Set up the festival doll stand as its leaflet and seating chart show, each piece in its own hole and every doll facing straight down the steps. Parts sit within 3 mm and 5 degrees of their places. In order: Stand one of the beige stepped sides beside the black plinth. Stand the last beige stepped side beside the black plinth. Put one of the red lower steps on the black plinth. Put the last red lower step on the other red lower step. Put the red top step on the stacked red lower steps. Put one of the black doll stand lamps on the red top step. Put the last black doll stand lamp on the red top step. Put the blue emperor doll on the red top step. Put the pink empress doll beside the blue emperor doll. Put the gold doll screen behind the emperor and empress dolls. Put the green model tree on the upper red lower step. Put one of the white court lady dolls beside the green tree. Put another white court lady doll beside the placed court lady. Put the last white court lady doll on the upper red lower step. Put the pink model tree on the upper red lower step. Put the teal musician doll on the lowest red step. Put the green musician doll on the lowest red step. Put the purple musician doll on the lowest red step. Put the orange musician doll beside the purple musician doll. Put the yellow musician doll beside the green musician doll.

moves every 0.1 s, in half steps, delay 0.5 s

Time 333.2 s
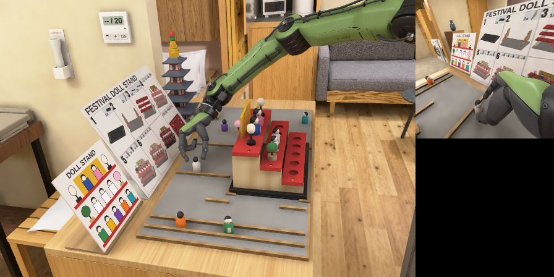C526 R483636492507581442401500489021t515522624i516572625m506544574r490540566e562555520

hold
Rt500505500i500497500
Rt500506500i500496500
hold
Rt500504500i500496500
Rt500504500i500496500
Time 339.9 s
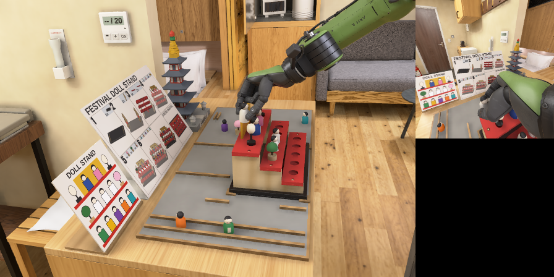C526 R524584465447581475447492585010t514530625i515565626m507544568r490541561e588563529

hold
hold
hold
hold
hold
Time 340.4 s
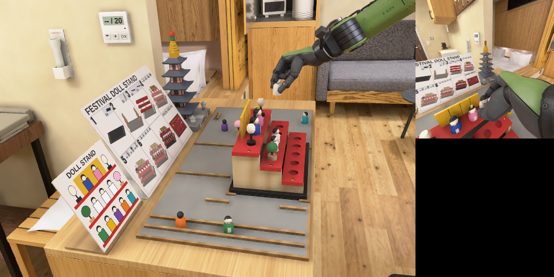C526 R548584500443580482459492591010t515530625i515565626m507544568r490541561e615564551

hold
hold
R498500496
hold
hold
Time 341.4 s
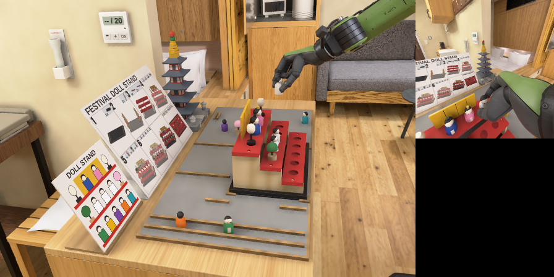C526 R547584500444581482459492591010t515530625i515565626m507544568r490541561e615564550

R501558498e504550501
R501552498e503548499
R501548498e500548500
R499540497e497546498
R499528497e495542497
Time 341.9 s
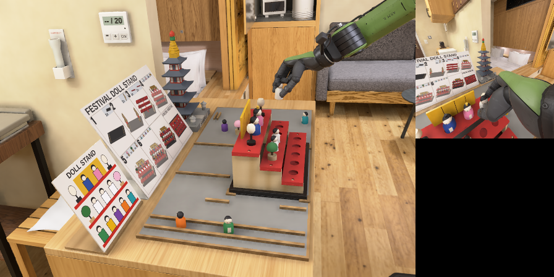C526 R547591500444581482459492591010t514530625i515565626m507544568r490541561e615571550

R501512498
Rt502505499
hold
hold
hold
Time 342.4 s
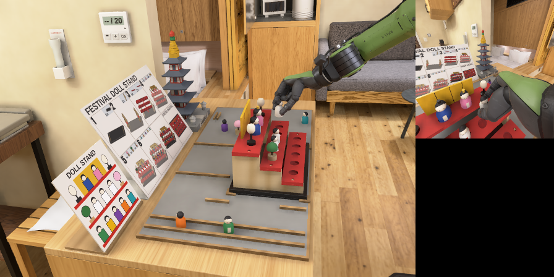C526 R548603500444581482459492591010t514530625i515565626m507544568r490541561e616581550

R499516502500496500500
R499528502500490500500
R502532501498490499500
R503524499498492499500
R501516498
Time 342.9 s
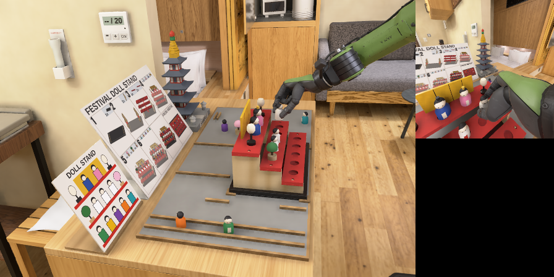C526 R548604500444581482459492591010t515530625i515565626m507544568r490541561e615584550

R499508497500496500500
hold
hold
hold
R500500500
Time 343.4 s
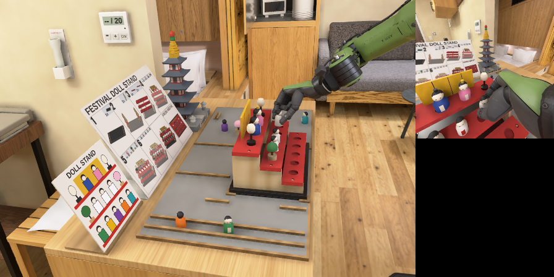C526 R548610500446581478453493588010t515530625i515565626m507544568r490541561e618580554

hold
hold
Rt499505498
hold
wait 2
R496502492499500497500
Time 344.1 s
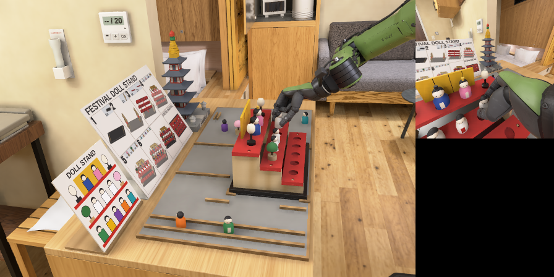C526 R548611500446581477452493588010t515530625i515565626m507544568r490541561e618580554

R492506487499500494500
R492518490499500494500
R495526497499500494500t502505499
R500518500
R500506500498500499500
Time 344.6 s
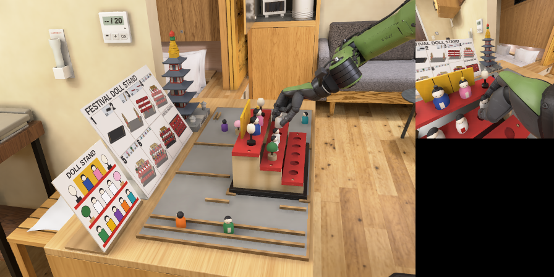C526 R547611499447581477452493588009t514530624i515565626m507544568r490541561e618581554

hold
hold
hold
hold
hold
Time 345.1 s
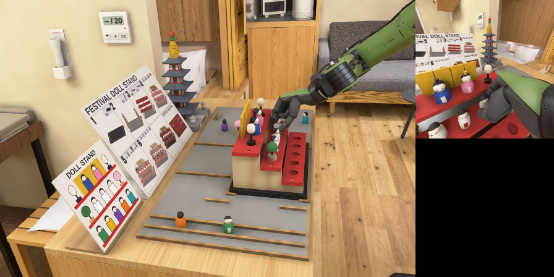C526 R546615498450583476452496588010t515530624i515565626m507544568r490541561e619586550

R502500501
R503500499500498500500
R502504501t500505499
R502506501
R502508501
R500506500498500499500
R500504500
hold
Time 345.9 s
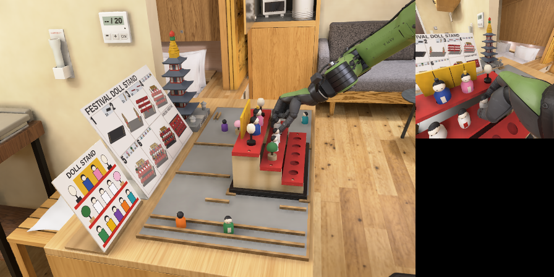C526 R546615498450583476451496587010t515530624i515565626m507544568r490541561e620586551

hold
hold
hold
R502498501500500500500
R502492501502500501500
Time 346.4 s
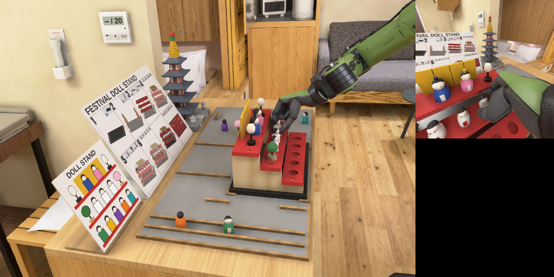C526 R546616498450583475451497587009t515531624i515565626m507544568r490541561e620586551

R502490501
R501488498
hold
R500496500500500500500
hold
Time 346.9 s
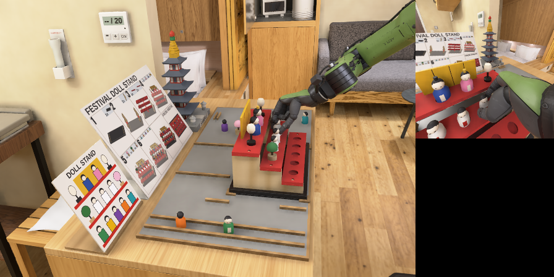C526 R547616498450583475451496587009t515531624i515565626m507544568r490541561e620585552

hold
hold
R498502499497502501500
R497504501496502502500
R497504501
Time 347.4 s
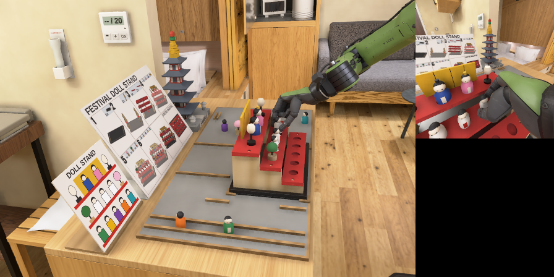C526 R547614498449583476452496587009t515531624i515565626m507544568r490541561e619585551

R500502500499500502500
hold
hold
R500500500500500500500
R500500500
hold
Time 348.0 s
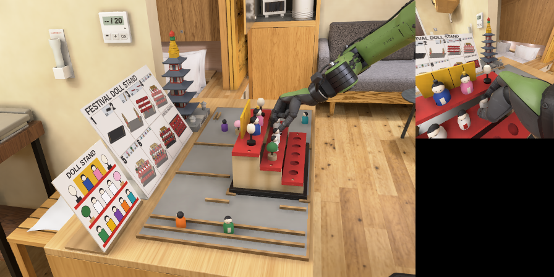C526 R546615498448582475452497588009t515531624i515565626m507544568r490541561e619584552

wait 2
R499502497498502499500
R499504497
R501506498
R503506499499500497500
R501508498
hold
R500502500
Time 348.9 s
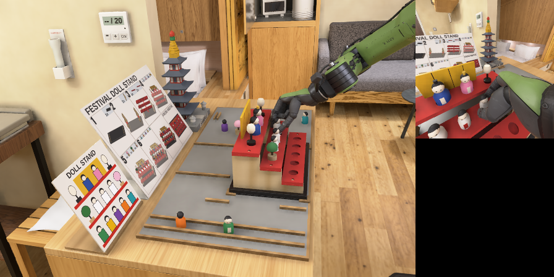C526 R546615498448582474453498588009t515531624i515565626m507544568r490541561e620585551

hold
hold
hold
R500502500t500502500i501497499
Rt499500500i500499500
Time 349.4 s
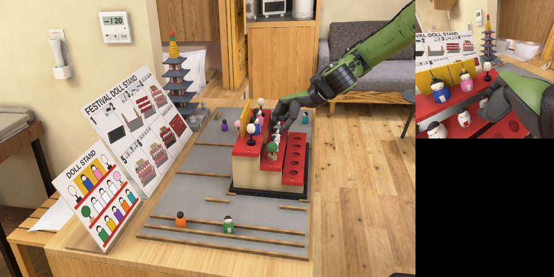C526 R546617498449582474453499588009t515531624i515565626m507544568r490541561e620586551

R499502502500502500500t500499500i500502500
Rt500498500i499503500
R504494501t501496500i500504500
R512486504499500504500i500504500
R524470511500500510500t500497500m500500502r500499502
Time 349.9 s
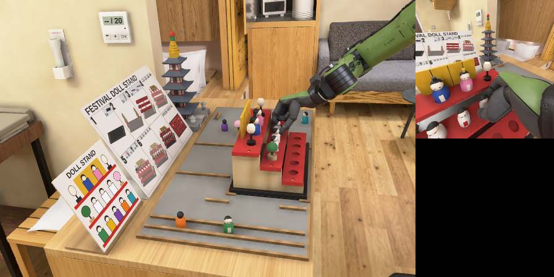C526 R546617498449582474453499588010t515530625i515565626m507544568r490541561e620586551

R530458516501502513500i500501500r500499504
R524468511499502509500i500499500m500501503
Rm500500502r500500503
R501500498500500500500m499500502
Rm499500502
